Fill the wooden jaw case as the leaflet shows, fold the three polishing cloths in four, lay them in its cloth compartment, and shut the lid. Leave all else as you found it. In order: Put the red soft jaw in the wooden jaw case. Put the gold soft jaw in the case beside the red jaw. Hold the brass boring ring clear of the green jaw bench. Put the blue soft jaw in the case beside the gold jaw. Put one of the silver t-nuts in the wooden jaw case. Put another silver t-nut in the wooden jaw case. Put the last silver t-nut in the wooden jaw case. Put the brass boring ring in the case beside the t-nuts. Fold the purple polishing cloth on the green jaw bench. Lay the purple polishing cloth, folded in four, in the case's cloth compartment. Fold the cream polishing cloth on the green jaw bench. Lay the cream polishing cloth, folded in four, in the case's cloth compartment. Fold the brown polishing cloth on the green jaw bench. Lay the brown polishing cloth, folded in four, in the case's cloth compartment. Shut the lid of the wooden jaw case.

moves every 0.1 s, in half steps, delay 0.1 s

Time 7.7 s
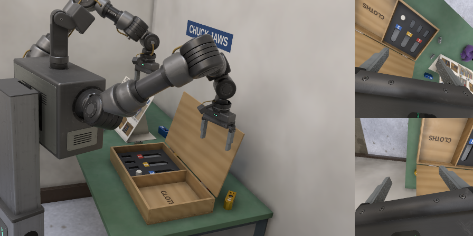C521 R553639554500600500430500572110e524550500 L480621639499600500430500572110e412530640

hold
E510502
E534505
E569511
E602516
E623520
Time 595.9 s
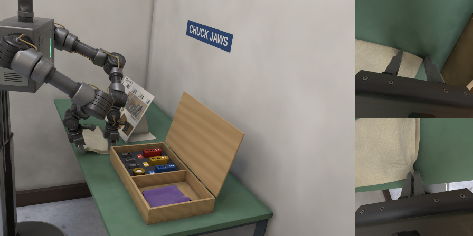C521 R407720667520593531541521411003e436630602 L440722678500600501542501409050e432617726

L496504505
L496504507498500499497
R500500500 L496506507
L498506508500500500497
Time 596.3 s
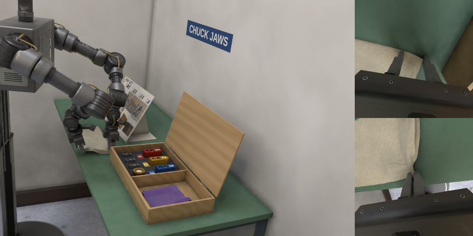C521 R407720667520593531541521411003e436630602 L440722679500600500542500409044e431617727

L497506510500500500500
L497506510500500500497
L495504509
L498504508498500499497
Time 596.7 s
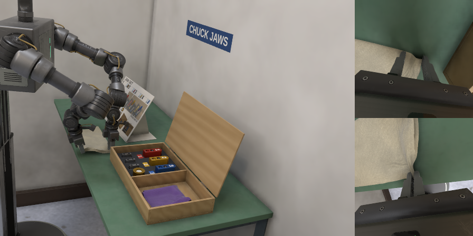C521 R407720667520593531541521411003e436630602 L439722680500600500542500409037e431617729

hold
L499506504500500500497
hold
L499506502501500498497
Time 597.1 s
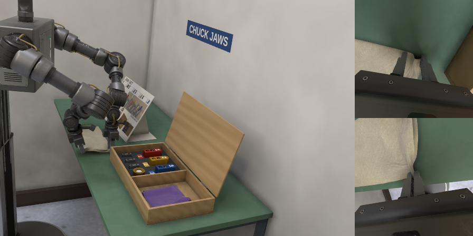C521 R407720667520593531541521411003e436630602 L439722681499600500543500410031e431617730

hold
L500504500498500499497
hold
L501506498498500499497
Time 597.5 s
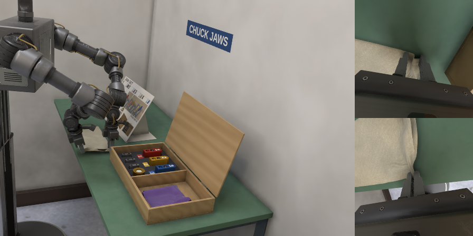C521 R407720667520593531541521411003e436630602 L439722681499600500543500409026e431617730

hold
L499506502500500500497
L499508504498500499500
L498508506498500499497
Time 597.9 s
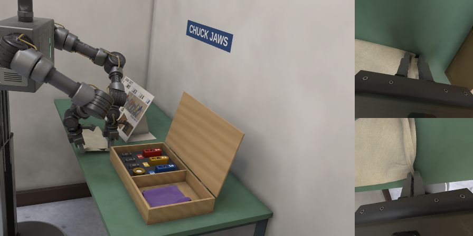C521 R407720667520593531541521411003e436630602 L439722681499600500542500409020e431617730

L498508508
L497508510501500498497
L495508511
L495508511500500500497
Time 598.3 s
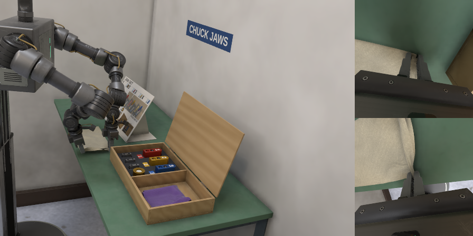C521 R407720667520593531541521411003e436630602 L438722682500600500542500409015e431617731

L495508509
L498508508
L498508506
hold
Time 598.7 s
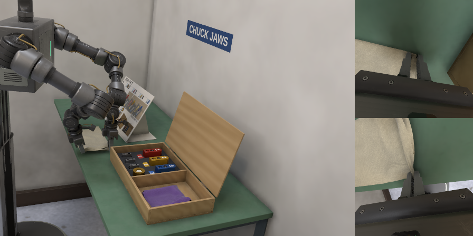C521 R407720667520593531541521411003e436630602 L438722683500600499543500409014e431617732

hold
L499508504500500500493
L499508504500500500493
L499508504500500500493
L499508504501500498494
L499508504501500498494
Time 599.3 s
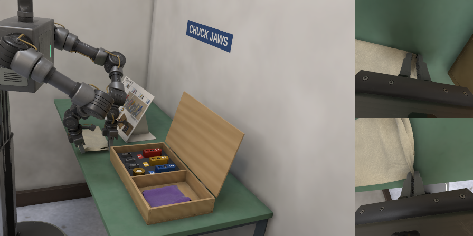C521 R407720667520593531541521411003e436630602 L438722683500600499543500410013e431617733

L499508504500500500494
hold
hold
hold
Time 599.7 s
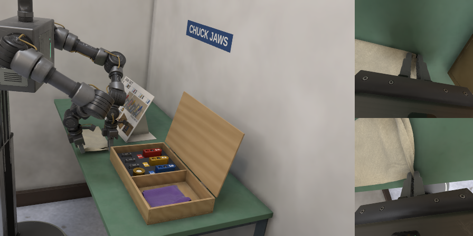C521 R407720667520593531541521411003e436630602 L438722683500600499543500410012e431617733

R499498502 L499506504
R499496502 L499504504
R501494504 L499500504498500499500
R501490504498500501500 L498494506498500501500
R501488504 L498488506
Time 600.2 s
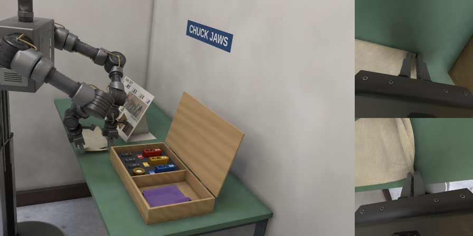C521 R407720667520593531541521411003e436630603 L438722683500600499543499410012e431617733

R498484506496500501500 L499482504497500503500
R499484504496500501500 L499478502495502503500
R498482506496498501500 L499478502495502503500
R500482506496498501500 L499478504495500503500
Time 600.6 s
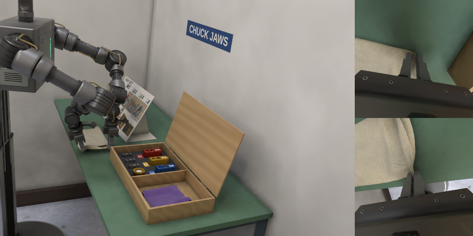C521 R406717668519594529541519411003e437628606 L437719684498600497542498409012e431615736

R500482506496498501500 L499480504497500503500
R501482504496500501500 L499480504497500503500
R498484506496500501500 L499480504497500503500
R499486504 L499482504495500503500
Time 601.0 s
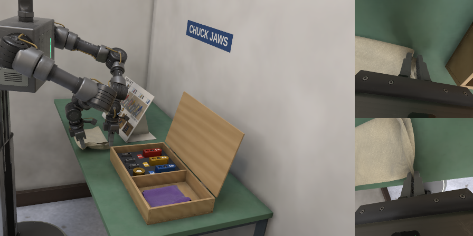C521 R406713669518595526542517411003e438624611 L437715685496600494542496409012e432612740

R501488504498500501500 L499486504
R501490504 L499490502498500501500
L500492500
L500496500499500502500
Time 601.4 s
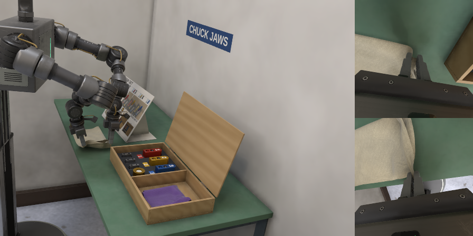C521 R407711670517595525542516410003e438623613 L437713685495600492542495409012e432611742

hold
hold
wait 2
R499496502 L499496502
R498492506 L498492506e503488505
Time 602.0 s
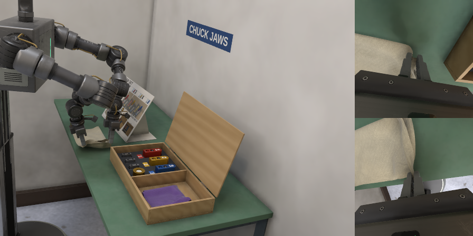C521 R407711670517595525542516410003e438623613 L437712686495600492542495409012e432610742

R497484511498500501500 L498482512
R495478517 L497476516498500501500
R495470524 L496470522
R494466527498498501500 L494466525498500501500
